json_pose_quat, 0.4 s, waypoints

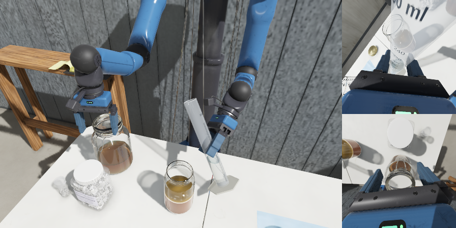R 680 -216 234, 11 2 -99, 22 -98 1, 94. L 608 120 166, 74 -30 -60, -66 -49 -57, 45. Camera 1124 156 710, -75 -23 -62, -29 96 0
{"right": {"position": [0.680, -0.216, 0.234], "rotation": [0.002, -0.992, -0.111, -0.055], "gripper": 0.094}, "left": {"position": [0.608, 0.120, 0.166], "rotation": [0.091, -0.745, 0.495, -0.438], "gripper": 0.045}}

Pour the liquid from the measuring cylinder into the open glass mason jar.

{"left": {"position": [0.644, 0.161, 0.165], "rotation": [0.229, -0.760, 0.447, -0.413], "gripper": 0.036}}
